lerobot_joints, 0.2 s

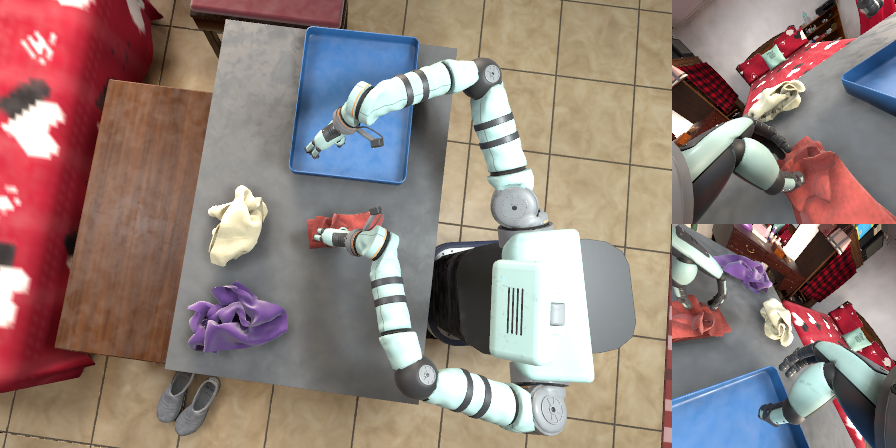R joints 91 103 -53 97 127 -77 23, 588 -399 942, 0 -1 -100, 94 34 -1, 50, tips 13 8 104, 18 70 105, 4 71 105. L joints 133 15 -91 75 90 -78 124, 588 -200 857, 8 -21 -97, -100 2 -9, 28, tips 13 -19 104, 18 -59 105, 4 -59 105. Torso joints 78. Base. Camera 578 -80 2034, 0 -12 -99, -100 4 0
{"right_j1.pos": 91.2, "right_j2.pos": 102.9, "right_j3.pos": -53.0, "right_j4.pos": 96.9, "right_j5.pos": 126.7, "right_j6.pos": -76.9, "right_j7.pos": 23.0, "right_grip.pos": 62, "right_thumb_x.pos": 12.6, "right_thumb_y.pos": 8.1, "right_thumb_z.pos": 104.2, "right_index_x.pos": 18.2, "right_index_y.pos": 70.2, "right_index_z.pos": 105.1, "right_middle_x.pos": 3.5, "right_middle_y.pos": 70.6, "right_middle_z.pos": 105.1, "left_j1.pos": 132.5, "left_j2.pos": 14.8, "left_j3.pos": -91.4, "left_j4.pos": 75.3, "left_j5.pos": 90.3, "left_j6.pos": -78.5, "left_j7.pos": 123.9, "left_grip.pos": 35, "left_thumb_x.pos": 12.6, "left_thumb_y.pos": -18.9, "left_thumb_z.pos": 104.3, "left_index_x.pos": 17.6, "left_index_y.pos": -59.4, "left_index_z.pos": 105.0, "left_middle_x.pos": 3.8, "left_middle_y.pos": -59.3, "left_middle_z.pos": 105.1, "t1.pos": 78.2, "forward.pos": 0.0, "left.pos": 0.0, "turn_left.pos": 0.0}

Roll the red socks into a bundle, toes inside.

{"right_j1.pos": 90.5, "right_j2.pos": 104.9, "right_j3.pos": -52.8, "right_j4.pos": 99.5, "right_j5.pos": 127.1, "right_j6.pos": -75.9, "right_j7.pos": 23.5, "right_grip.pos": 62, "right_thumb_x.pos": 12.7, "right_thumb_y.pos": 7.9, "right_thumb_z.pos": 104.2, "right_index_x.pos": 18.2, "right_index_y.pos": 70.4, "right_index_z.pos": 105.1, "right_middle_x.pos": 3.6, "right_middle_y.pos": 71.1, "right_middle_z.pos": 105.2, "left_j1.pos": 134.2, "left_j2.pos": 19.7, "left_j3.pos": -89.1, "left_j4.pos": 79.3, "left_j5.pos": 93.6, "left_j6.pos": -79.8, "left_j7.pos": 120.4, "left_grip.pos": 34, "left_thumb_x.pos": 12.7, "left_thumb_y.pos": -18.9, "left_thumb_z.pos": 104.0, "left_index_x.pos": 17.6, "left_index_y.pos": -59.3, "left_index_z.pos": 105.0, "left_middle_x.pos": 3.9, "left_middle_y.pos": -59.7, "left_middle_z.pos": 104.5, "t1.pos": 78.3, "forward.pos": 0.0, "left.pos": 0.0, "turn_left.pos": 0.0}
